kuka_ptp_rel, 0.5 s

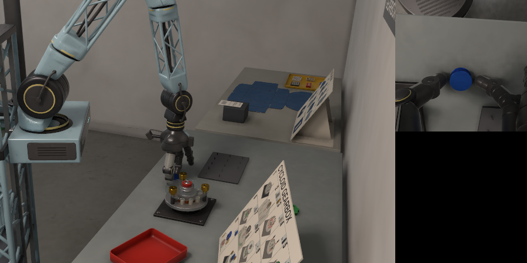R joints 2 30 8 140 -20 11 -42, 471 40 23, 0 0 -100, 38 92 0, 50, tips 0 -38 176, 30 113 167, 0 35 178, -30 113 167. Torso joints 543. Camera 334 -1448 792, 13 92 -37, 99 -12 5

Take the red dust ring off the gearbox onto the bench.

PTP_REL {A1 0.23, A2 -0.33, A3 0.26, A4 0.04, A5 0.10, A6 0.31, A7 -0.09}
GRIP(49.8)
SET_thumb({thumb_x 0.0, thumb_y 2.3, thumb_z 0.0})
SET_index({index_x 0.0, index_y 4.9, index_z -4.4})
SET_middle({middle_x 0.0, middle_y -1.0, middle_z 0.1})
SET_ring({ring_x 0.0, ring_y 5.0, ring_z -4.4})
